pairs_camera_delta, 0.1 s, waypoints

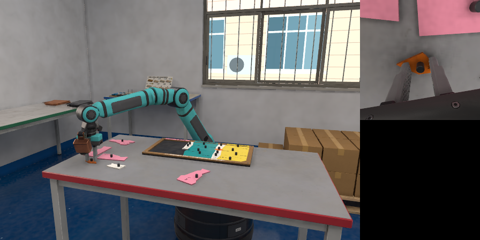R -432 187 1303, 1 98 22, 100 1 -6, 28. Base. Camera 477, 0 -98 -21

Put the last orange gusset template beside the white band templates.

position x=+0 y=+0 z=-1 rotation rx=-0.3 ry=+0.2 rz=+0.4 grip=-28 | base forward=+0 left=+1 turn_left=+0.0
